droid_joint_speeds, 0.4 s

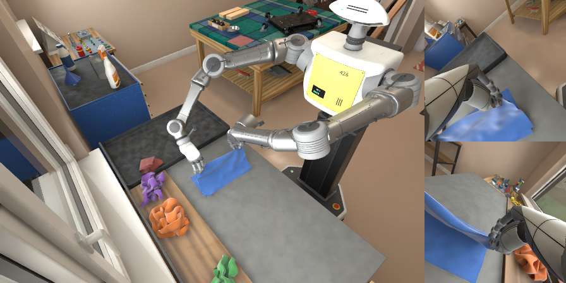R joints 76 49 -120 58 3 52 62, 696 -224 116, 1 16 -99, 3 99 16, 0, tips 18 45 133, 25 58 135, 6 58 134, -11 54 131. L joints 88 10 -99 77 -82 35 167, 453 -217 120, 0 14 -99, 4 99 14, 0, tips 17 -41 135, 24 -54 136, 6 -53 136, -11 -52 131. Torso joints 792. Base. Camera 1027 448 1061, -37 -59 -72, -81 59 -7

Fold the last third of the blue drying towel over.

[-0.15, -0.03, 0.05, -0.20, 0.08, 0.18, -0.14, 1.00, 0.000, 0.000, 0.000, 0.000, 0.000, 0.000, 0.000, 0.000, 0.000, 0.000, 0.000, 0.000, -0.01, -0.20, -0.03, -0.24, 0.02, 0.07, -0.03, 1.00, 0.000, 0.000, 0.000, 0.000, 0.000, 0.000, 0.000, 0.000, 0.000, 0.000, 0.000, 0.000, 0.000, 0.000, 0.000, 0.000]
